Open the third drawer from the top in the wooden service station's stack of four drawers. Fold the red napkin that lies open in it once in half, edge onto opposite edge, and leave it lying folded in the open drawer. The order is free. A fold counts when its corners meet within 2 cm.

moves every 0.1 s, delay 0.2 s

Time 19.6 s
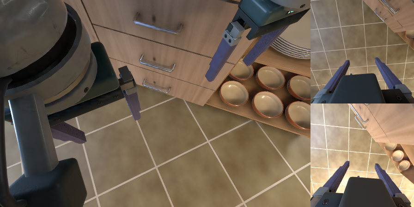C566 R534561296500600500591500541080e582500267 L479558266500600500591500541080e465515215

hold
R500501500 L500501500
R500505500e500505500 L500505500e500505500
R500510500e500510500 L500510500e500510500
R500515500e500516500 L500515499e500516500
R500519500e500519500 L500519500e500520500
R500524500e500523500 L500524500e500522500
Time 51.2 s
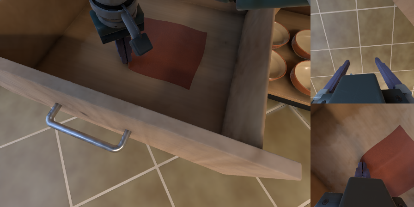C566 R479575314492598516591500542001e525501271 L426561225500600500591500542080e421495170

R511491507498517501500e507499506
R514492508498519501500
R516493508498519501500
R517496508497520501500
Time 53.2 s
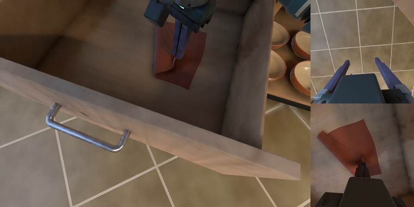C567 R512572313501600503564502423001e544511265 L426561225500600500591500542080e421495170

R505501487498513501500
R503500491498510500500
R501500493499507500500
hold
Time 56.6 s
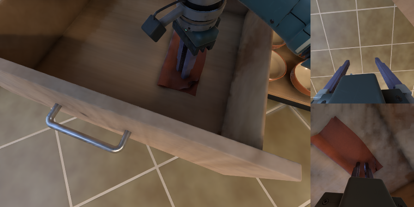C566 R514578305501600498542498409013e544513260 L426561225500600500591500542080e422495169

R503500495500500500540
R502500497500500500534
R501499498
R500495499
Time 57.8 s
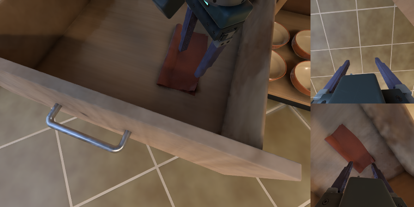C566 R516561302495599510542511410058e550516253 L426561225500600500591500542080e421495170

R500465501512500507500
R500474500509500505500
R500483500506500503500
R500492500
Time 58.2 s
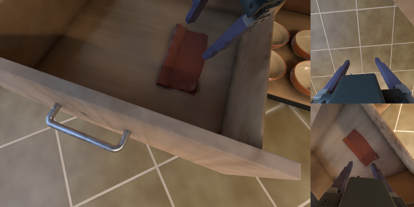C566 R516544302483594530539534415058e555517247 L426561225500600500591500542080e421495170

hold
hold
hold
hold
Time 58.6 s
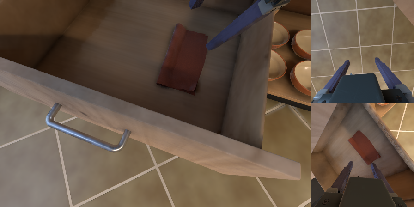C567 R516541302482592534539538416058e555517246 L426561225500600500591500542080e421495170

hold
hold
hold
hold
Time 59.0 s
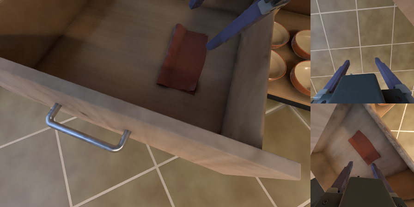C566 R516541302482592533539538416058e555517246 L426561225500600500591500542080e421495170

hold
hold
hold
hold
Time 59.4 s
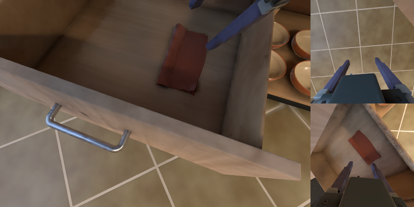C566 R516541302482592533539538416058e555517246 L426561225500600500591500542080e421495170

done
